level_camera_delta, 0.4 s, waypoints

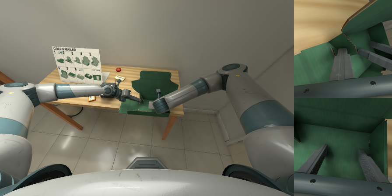R 82 634 414, 5 84 54, 100 0 -8, 79. L -59 614 454, 75 65 15, 66 -70 -28, 0. Base. Head 0 52. Camera 1473, 0 79 61, 100 0 0

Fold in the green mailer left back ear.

R500509500499500500501 L445494487497499504500 B500500500 E500500
